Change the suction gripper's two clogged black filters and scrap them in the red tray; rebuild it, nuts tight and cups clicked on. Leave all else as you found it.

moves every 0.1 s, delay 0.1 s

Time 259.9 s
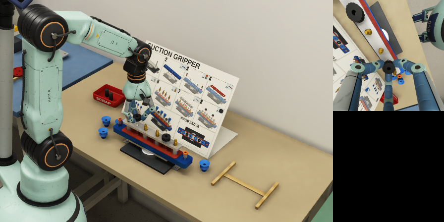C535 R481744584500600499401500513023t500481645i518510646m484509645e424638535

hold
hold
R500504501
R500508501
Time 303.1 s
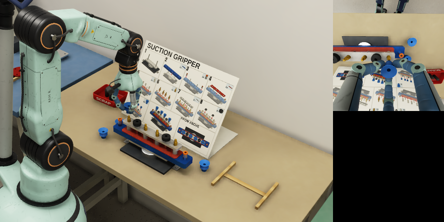C535 R474739590500600500462500592022t500482646i517510646m484510646e423637532

R499502499
R498503499
R499504500
R500506500
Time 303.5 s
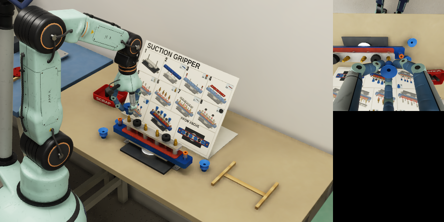C535 R473740590500600500462500592022t500482646i517510646m483510646e423637532

R500506500
R500505500
R500506500
R500506500
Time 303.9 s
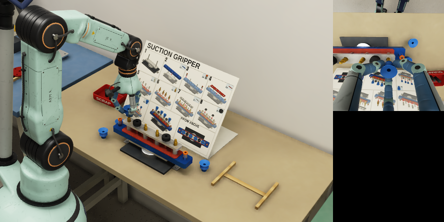C535 R473742590500600500462500592022t500482646i517510646m483510646e423637532

R500506500
R499505499
hold
hold
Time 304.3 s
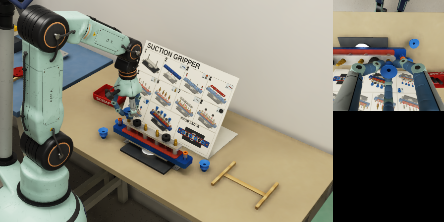C535 R473744590500600500462500592023t500482646i517511646m483510646e424638533

R500503500
R500505500t500515493i482488489m520490489
R500507500i481487489m521490489
R500508500t500516492
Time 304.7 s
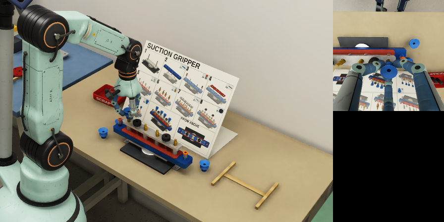C535 R473745590501600500462500592022t500482646i517510645m483510645e424637534

R500508500
Ri481488489m520488489
R499504500
R499502500
R499500500
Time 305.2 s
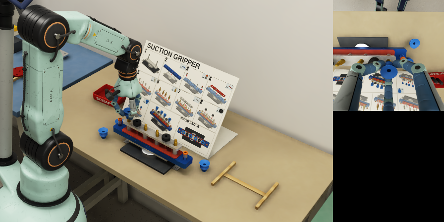C535 R473745590501600500462500592022t500482645i517510645m483509645e424638534

R499498500
hold
hold
R500500500
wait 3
Rt500514494i483490491m518490491
Rt500506498i493495497m508496497
Rt500499500i501500500m499500500
Rt500497500i502501500m498501500
Rt500496500i504502500m496502500
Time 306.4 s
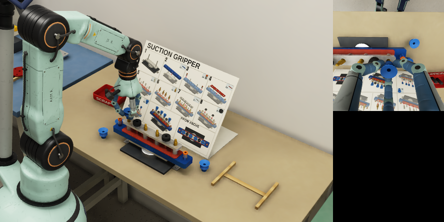C535 R473744590500600500462500592024t500481646i518511646m482510646e424638534

Rt500491500i508504500m493504500
Rm493505500
Ri504502500m495503500
hold
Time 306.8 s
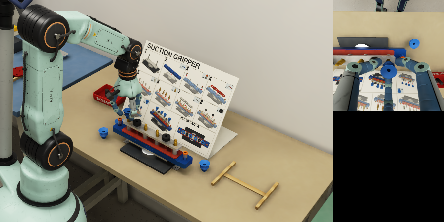C535 R473745590500600500462500592039t500473646i524514646m476513646e424638534

hold
R499487500t500498500i501501500m499501500
R498475501500498500500
R496471507500495500500
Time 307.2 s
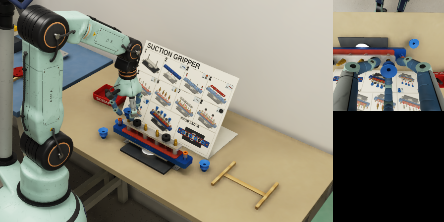C535 R473742590500600500462500592043t500470646i525515646m474515646e424637533

R494474514500491500500
R491485521500486501500
R489500524500483501500
R488514526500482500500
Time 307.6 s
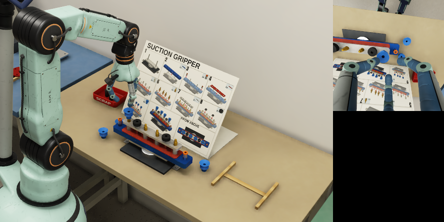C535 R470732596500600500449500586046t500469646i526516646m473516646e423637531

R487524527500482500500
R488534526500483500500
R489543524501484500500
R492548517501488501500
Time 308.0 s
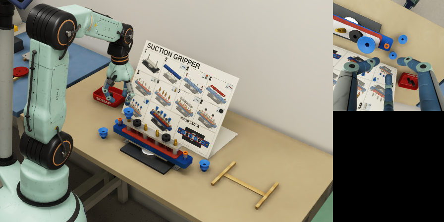C535 R465742607501600499428501570046t500469646i526516646m473516646e430639540

R495549510501493500500
R498539505501497500500
R499528501
R500515499
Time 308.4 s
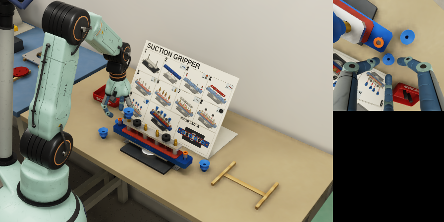C535 R463761613500600499420500560046t500469646i526516646m473516646e436642553

R500505499
hold
hold
R500502501
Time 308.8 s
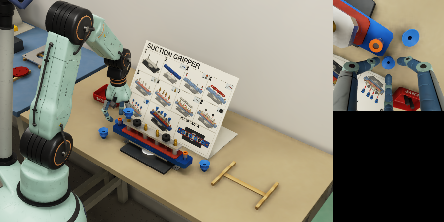C535 R463765613500600500420500560046t500469646i526516646m473516646e437643555

R500504501
R500509501
R500513501
R500515501
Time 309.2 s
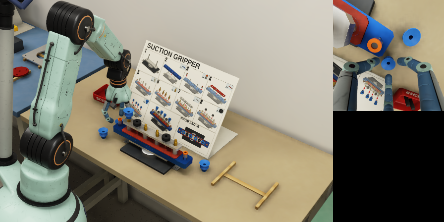C535 R463767613500600500420500560046t500469646i526516646m473516646e438644556

R500514500
R500508500
hold
hold
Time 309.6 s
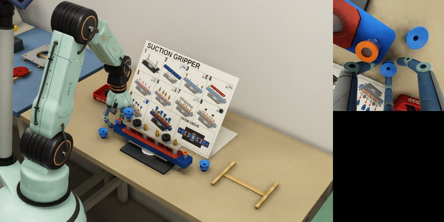C535 R463772613500600500420500560046t500469646i526516646m473516646e440645560

Rt500505500i496497500m504497500
Rt500511500i491494500m509494500
Rt500511500m509494500
Rt500502499i497498499m503498499
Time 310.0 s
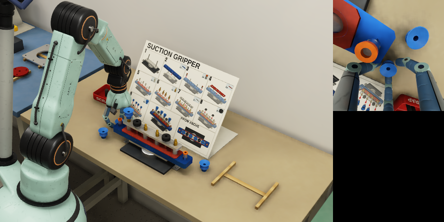C535 R463772613500600500420500560030t500478646i520512646m480511646e440645560

Rt500506498i492495497m508496497
Rt500511495i486492493m514492493
Rt500513496i484491493m516491493
Ri486492493
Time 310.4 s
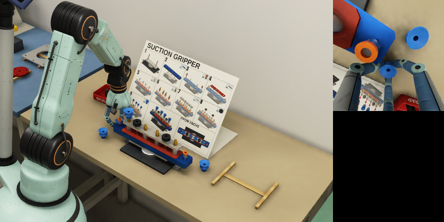C535 R463772613500600500420500560023t500480645i517510645m483509645e440645560

hold
Rt500511495
Rm513493493
R500498500
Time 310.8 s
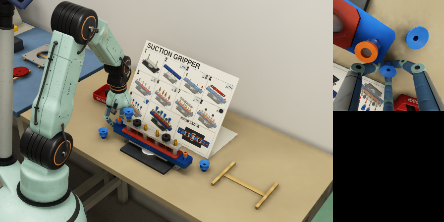C535 R463772613500600500420500560021t500481646i516510645m484509645e440645560

R500489500
R500477499
R501463499
R501453498500501500500i488490493m511494494
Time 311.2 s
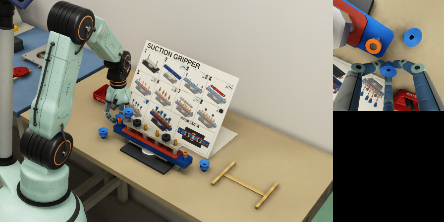C535 R463765613500600500420500560020t500481645i516510645m485508645e438644556

R503450495500502500500
R506450492500503500500
R511452487499506500500
R515457480499509501500
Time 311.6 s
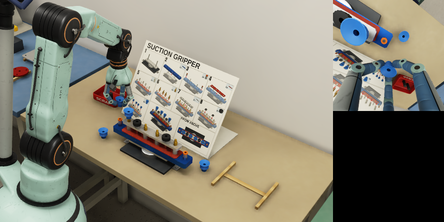C535 R465744610501600501423500563020t500481645i516509645m485509644e432639543

R521467473499512501500
R526476467499515500500
R529490463499517500500
R530502462499518500500
